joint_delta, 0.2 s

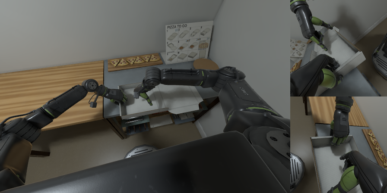R joints 67 37 -84 113 58 -73 37, 404 -76 909, -22 -18 -96, 74 61 -28, 71, tips 15 -12 123, 15 105 124, 6 44 75, -10 40 66, -22 39 60. L joints 54 35 -72 85 95 -59 -59, 449 74 847, -1 -4 -100, 9 99 -4, 15, tips 15 -41 123, 20 -71 125, 4 -70 125, -13 -68 122, -27 -67 109. Torso joints 477. Base. Head -13 56. Camera 92 -16 1433, 54 -12 -83, -22 -97 0

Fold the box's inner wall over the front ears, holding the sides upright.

R519470509423554541360500t500499500i500500500m500500500r500500500l500500500 L520489479508462488546486t505470484i501518494m500510496r500505498l500500500 B500500500
